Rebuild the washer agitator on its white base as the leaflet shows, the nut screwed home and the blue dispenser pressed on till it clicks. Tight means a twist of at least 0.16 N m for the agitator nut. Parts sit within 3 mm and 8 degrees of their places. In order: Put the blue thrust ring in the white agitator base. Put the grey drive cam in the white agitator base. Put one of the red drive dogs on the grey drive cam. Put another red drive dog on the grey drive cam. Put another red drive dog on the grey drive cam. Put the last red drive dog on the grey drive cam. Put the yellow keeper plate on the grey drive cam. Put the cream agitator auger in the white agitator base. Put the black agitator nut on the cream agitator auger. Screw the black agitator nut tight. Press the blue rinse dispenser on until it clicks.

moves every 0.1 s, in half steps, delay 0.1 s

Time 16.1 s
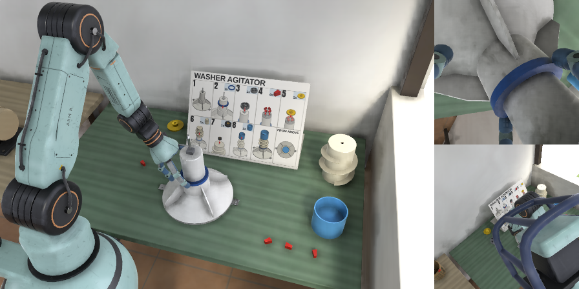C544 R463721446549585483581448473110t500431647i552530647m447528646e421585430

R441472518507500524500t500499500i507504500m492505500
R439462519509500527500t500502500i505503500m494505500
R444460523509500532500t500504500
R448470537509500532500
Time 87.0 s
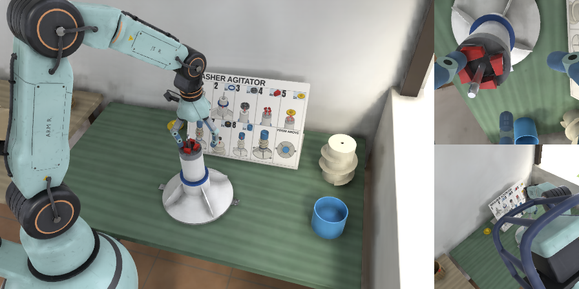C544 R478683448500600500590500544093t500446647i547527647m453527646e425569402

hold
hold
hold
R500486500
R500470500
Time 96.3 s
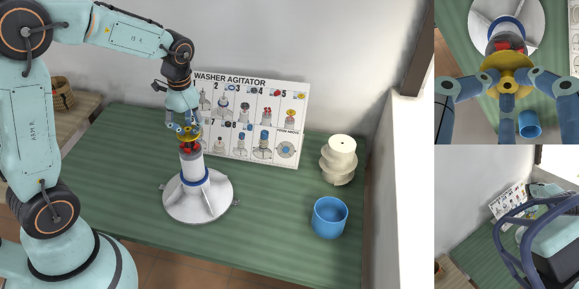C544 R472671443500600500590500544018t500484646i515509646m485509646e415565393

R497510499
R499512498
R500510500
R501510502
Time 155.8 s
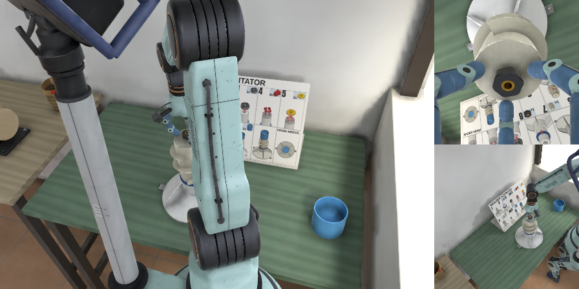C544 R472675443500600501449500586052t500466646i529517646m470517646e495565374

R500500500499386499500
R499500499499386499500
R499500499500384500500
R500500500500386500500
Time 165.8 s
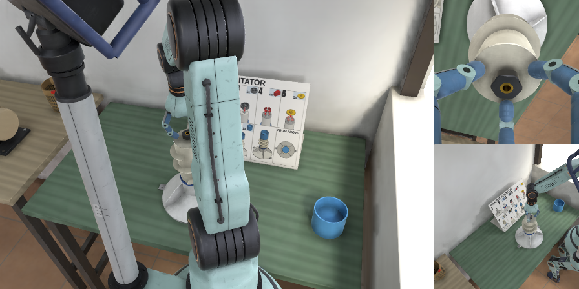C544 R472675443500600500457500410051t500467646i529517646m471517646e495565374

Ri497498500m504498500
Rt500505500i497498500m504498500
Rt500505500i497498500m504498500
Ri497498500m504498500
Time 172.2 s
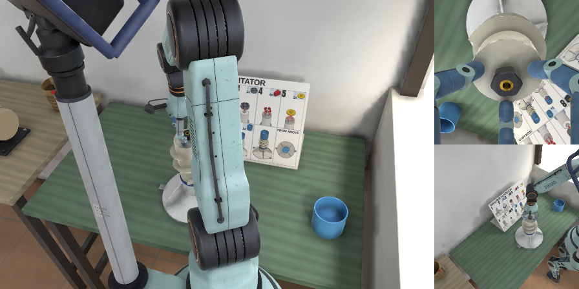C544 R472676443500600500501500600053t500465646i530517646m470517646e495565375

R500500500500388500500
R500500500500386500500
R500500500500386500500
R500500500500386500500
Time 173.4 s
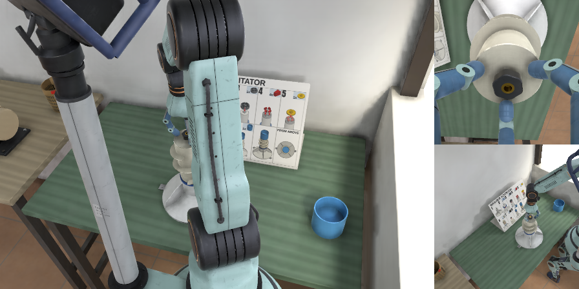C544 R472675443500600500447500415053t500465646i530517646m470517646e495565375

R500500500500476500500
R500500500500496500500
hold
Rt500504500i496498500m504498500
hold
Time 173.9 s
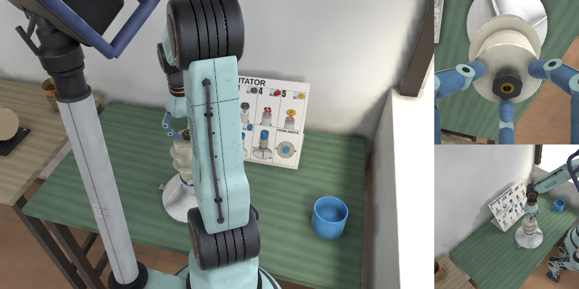C544 R472676443500600500457500410053t500465646i530517646m470517646e495565375

hold
Rt500504500i496498500m504498500
Ri496498500m504498500
Rt500504500
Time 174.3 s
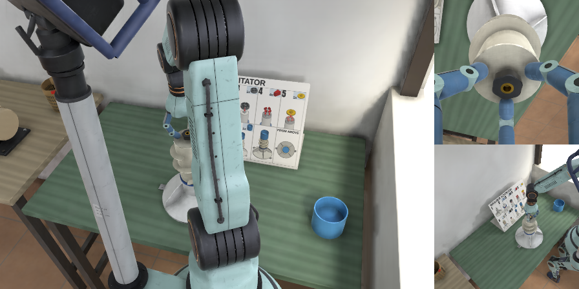C544 R472676443500600500457500410042t500471646i525514646m475514646e495565375

Rt500504500i496498500m504498500
Ri496498500m504498500
Rt500504500
Rt500504500i496498500m499500500
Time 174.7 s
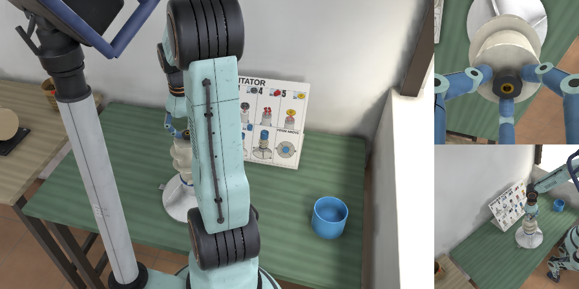C544 R472676443500600500457500410033t500475646i521512646m479512646e495565375

Ri496498500
Rt500504500i501500500
Rt500504501i501500500
Rt500501500
Rt500503498i492496497m506497498
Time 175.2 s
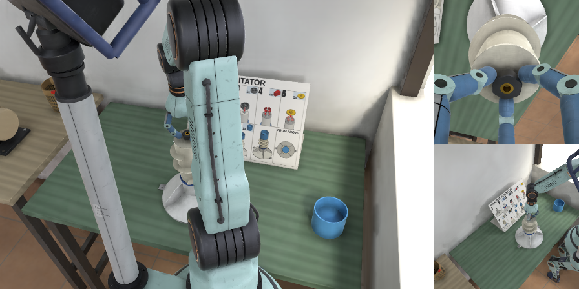C544 R472675444500600500457500410031t500480647i521512647m477513646e495565375

Rt500506496i488493495m511494496
hold
Rt500508497i488493495m511494496
R500500500500504500500t500509496i486492493m513493494
R500500500500544500500t500510496i485492493m513492494
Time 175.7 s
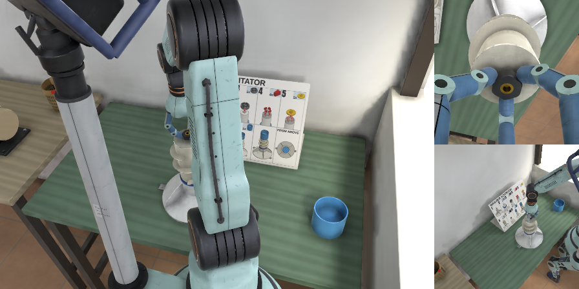C544 R472676443500600500456500410027t500480646i519510646m480512646e495565375

R500500500500588500500
R500500500500610500500t500511495i484491492m514491493
R500500500500614500500t500512494i482490490m516490491
R500500503500614500500t500514494i480489489m518488490
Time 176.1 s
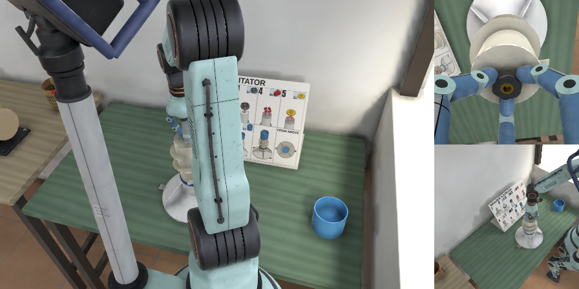C544 R472676443500600500406500465026t500481645i519510646m480512646e495565375

R500500503500614500500t500514493i479488488m519488490
R500500503500616500500m518487490
R500500503500614500500i478489488
R503500503500614500500
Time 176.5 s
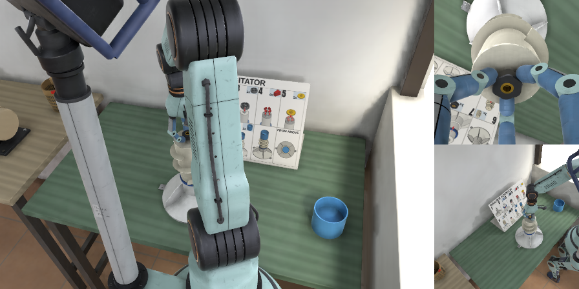C544 R472676443500600500413500549026t500481645i519509646m481511645e495565375

R503500503500616500500
R503500503500614500500
R503500503500616500500
R503500503500614500500t500515493m516487490
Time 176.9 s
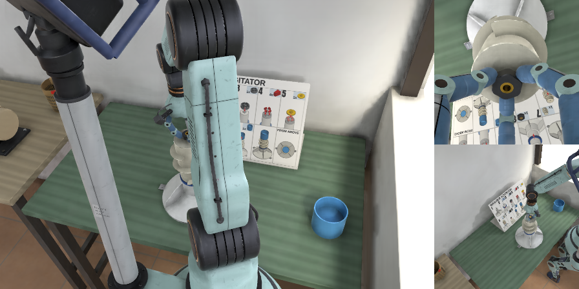C544 R471676443500600499482500598026t500480646i519509646m481511645e495565375

R504500502501614499500
R504500502501614499500
R504500502500614500500
R506500500500614500500
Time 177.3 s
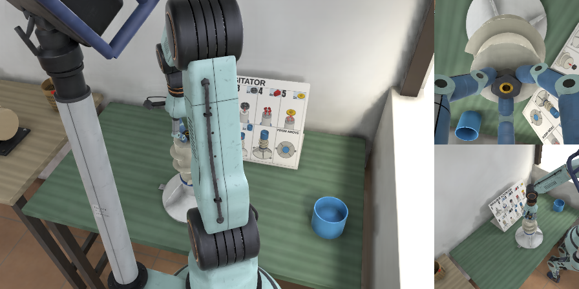C544 R471676443500600500564500577026t500480646i519509646m481510645e495565375

R504500499500614500500
R504500499500614500500
R504500499500614500500
R501500499499616499500
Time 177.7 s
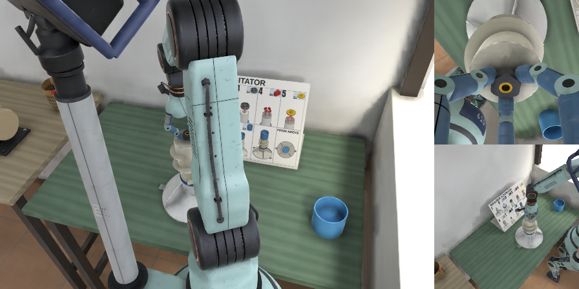C544 R472676443499600500600501501026t500479646i519507646m482511645e495565375

R503500500499614499500i478492488m514485491
R504500502500616500500i476494488m512483491
R504500502500612500500i475497488m511483491
R500500497500460500500i475501490m511482491
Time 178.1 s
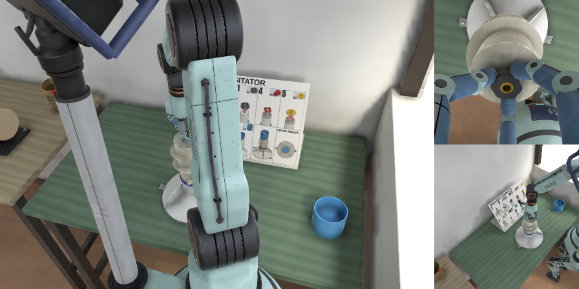C544 R472676444499600500567500425024t500480646i519500644m484514645e495565375

Ri477506491m510478490
hold
Ri481500491m517483489
hold
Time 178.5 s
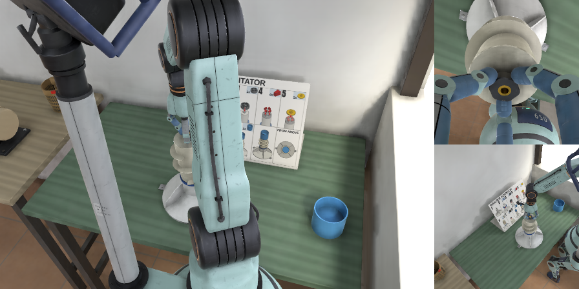C544 R472676444499600500589501455024t500480646i515506645m477509645e495565375

R498500491500502500500
R498500491500506500500
R498500491497512500500
R498500491497514500500
R498500491500514500500i480501492m517482489
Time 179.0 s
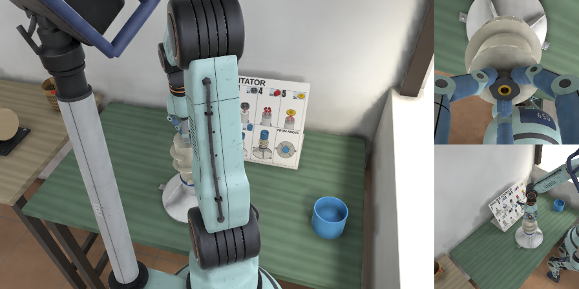C544 R472676444499600499586500449024t500480646i516505645m478510645e495565375

R498500491500514500500
R499500493500514500500
R499500493500514500500i479503491m515479489
R499500493500512500500
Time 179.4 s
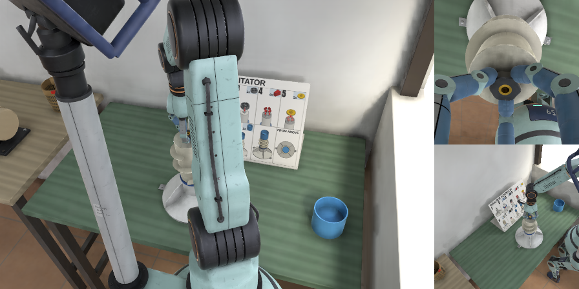C544 R472676444499600500580501440024t500480646i517504645m480511645e495565375

R499500493500508500500i479505491m515478488
R499500493500506500500
R499500499500498500500
Ri478506491
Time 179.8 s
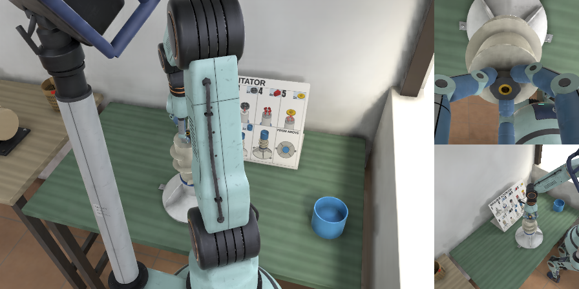C544 R472676444499600500577501436024t500480646i517504645m480511645e495565375

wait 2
Ri478507492m514478489
Rt500508497i489502497m509491496
Rt500499500i500499500m501500500
Rt500498500i502501500m498501500
R500500497t500496500i503502500m496501500
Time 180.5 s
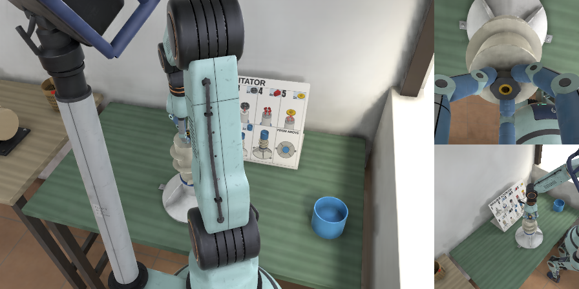C544 R472676444499600500578501437028t500478646i519504646m479513646e495565375

Rt500489500i510509500m490504500
Rt500477500i523518500m480511501
Rt500469501i530523501m472516501
Rt500466500i532522501m469518501
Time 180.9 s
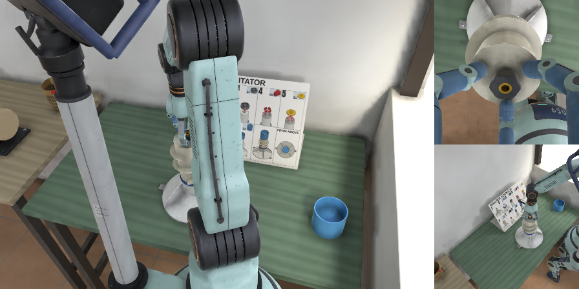C544 R472676444499600500578501437070t500457647i537519646m462522647e495565375

Rt500476500i521514500m480512500
Rm490506499
hold
hold
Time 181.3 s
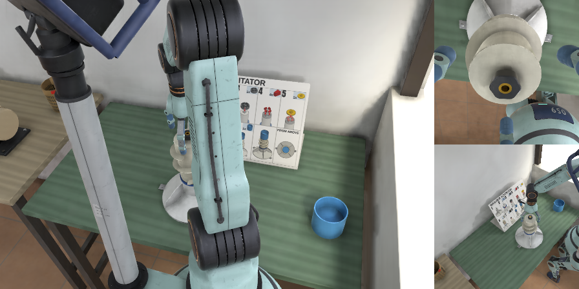C544 R472676444499600500578501437117t500433647i558533647m442533647e495565375

hold
Ri500501500
R500492500
R500480500
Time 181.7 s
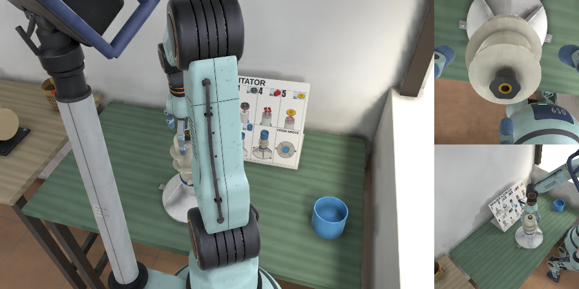C544 R472675444499600500578501437118t500433647i558533647m442533647e495565374

R516460499
R541440498499500499500
R570450491
R593486487
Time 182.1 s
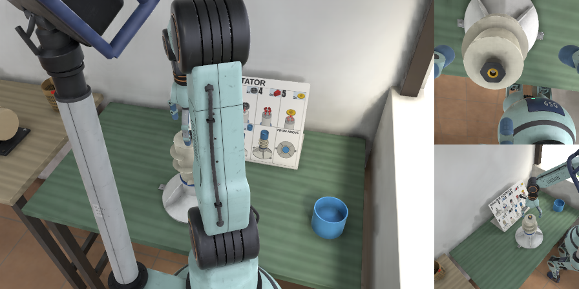C544 R480665443500600500578500437118t500433647i558533647m442533647e498563367

R603516483
R602534482
R599544481
R597550480
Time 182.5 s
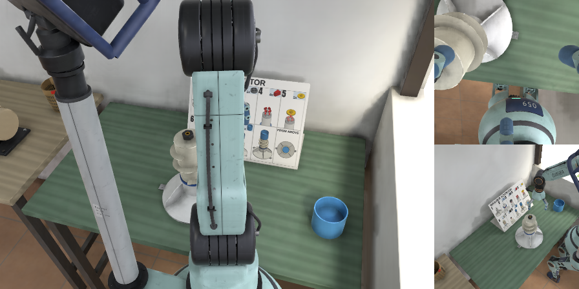C544 R503671438499600500578501437118t500433647i558533647m442533647e500562365

R595552477
R593552475
R594554473
R594558473
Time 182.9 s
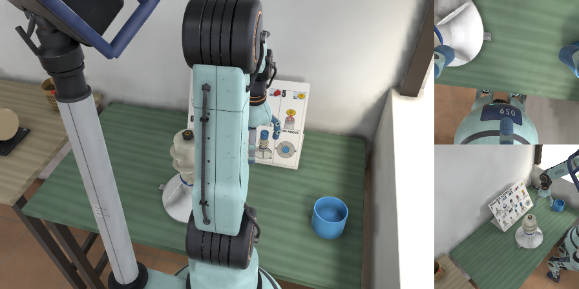C544 R523682433499600500578501437118t500433647i558533647m442533647e504564370

R589558471
R590558468
R588558464
R587558462
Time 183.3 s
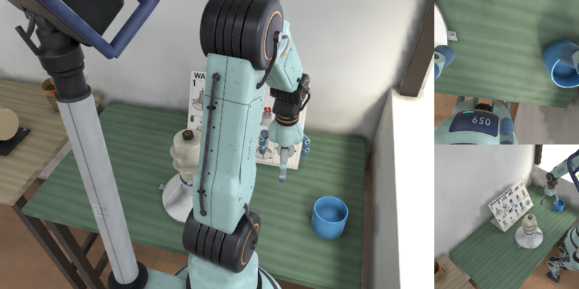C544 R543695426499600500578501437118t500433647i558533647m442533647e512567378

R586560461
R586560461
R583558461
R579558459
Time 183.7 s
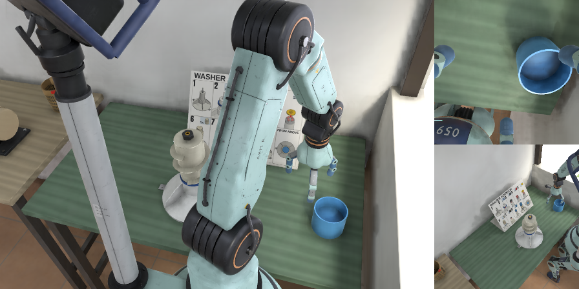C544 R561707417499600500578501437118t500433647i558533647m442533647e525573384

R564548467
R545534478
R525520486
R510508493
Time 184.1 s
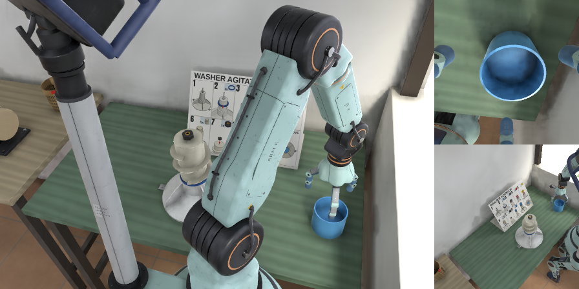C544 R571715411499600500578500437118t500433647i558533647m442533647e534578386

hold
hold
hold
R501516489
R501532480
